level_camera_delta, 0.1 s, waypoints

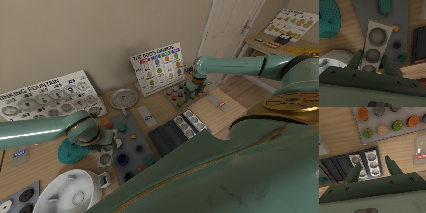R 192 477 426, 0 100 0, 84 0 54, 69. L -234 490 142, 0 100 0, 100 0 8, 58. Base. Camera 637, 0 80 60, 100 0 0

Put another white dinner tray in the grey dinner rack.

R501501499500499501500 L500499500500499500490 B495479512
